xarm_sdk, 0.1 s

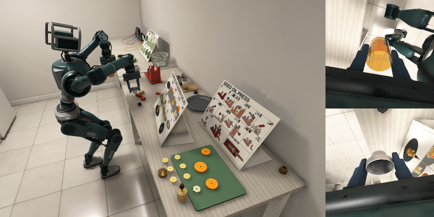R 399 -350 159, 0 -37 -93, 100 0 0, 50. L 295 -45 198, 1 0 -100, -100 0 -1, 45. Base. Camera 161 -1528 785, 29 78 -55, 93 -38 -5
right.set_servo_cartesian([399.2, -350.1, 158.6, 179.8, 22.0, 89.8])
right.set_gripper_position(390)
left.set_servo_cartesian([294.7, -45.2, 198.1, -179.7, 0.2, -90.1])
left.set_gripper_position(347)
base.move(0.0, 0.0, 0.0)

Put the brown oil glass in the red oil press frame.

right.set_servo_cartesian([400.0, -349.7, 158.6, 180.1, 22.1, 89.9])
right.set_gripper_position(340)
left.set_servo_cartesian([295.5, -44.6, 198.1, -179.8, 0.1, -90.0])
left.set_gripper_position(294)
base.move(51.8, 11.1, 2.3)
